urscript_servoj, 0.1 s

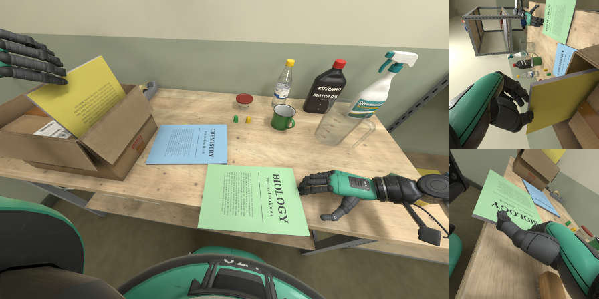R joints -20 55 11 118 104 -68 -68, 328 -237 -1, 2 29 -96, 24 93 28, 20, tips 92 66 76, 21 99 126, 6 102 126, -12 100 122, -29 98 105. L joints -45 67 81 107 -48 81 72, 372 439 308, 77 -11 -63, 9 99 -5, 16, tips 16 -31 124, 22 -62 126, 5 -62 125, -12 -61 121, -28 -61 109. Torso joints 304. Camera 107 13 455, 63 11 -77, 16 -99 -1
servoj([-0.3454, 0.9649, 0.1901, 2.0555, 1.8190, -1.1892, -1.1792]) # right
rq_move(203) # right
set_thumb([0.092, 0.066, 0.076]) # right
set_index([0.021, 0.099, 0.126]) # right
set_middle([0.006, 0.102, 0.126]) # right
set_ring([-0.012, 0.100, 0.122]) # right
set_little([-0.029, 0.098, 0.105]) # right
servoj([-0.7882, 1.1708, 1.4121, 1.8657, -0.8424, 1.4142, 1.2605]) # left
rq_move(213) # left
set_thumb([0.016, -0.031, 0.124]) # left
set_index([0.022, -0.062, 0.126]) # left
set_middle([0.005, -0.062, 0.125]) # left
set_ring([-0.012, -0.061, 0.121]) # left
set_little([-0.028, -0.061, 0.109]) # left
set_torso([0.304])

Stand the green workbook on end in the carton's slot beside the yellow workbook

servoj([-0.3086, 0.9495, 0.1035, 2.1062, 1.7750, -1.1347, -1.1351]) # right
rq_move(194) # right
set_thumb([0.093, 0.066, 0.076]) # right
set_index([0.022, 0.105, 0.124]) # right
set_middle([0.002, 0.103, 0.125]) # right
set_ring([-0.012, 0.101, 0.122]) # right
set_little([-0.028, 0.099, 0.104]) # right
servoj([-0.7574, 1.1854, 1.4876, 1.8553, -0.8303, 1.4875, 1.3343]) # left
rq_move(212) # left
set_thumb([0.015, -0.031, 0.124]) # left
set_index([0.022, -0.063, 0.126]) # left
set_ring([-0.012, -0.062, 0.122]) # left
set_little([-0.028, -0.065, 0.109]) # left
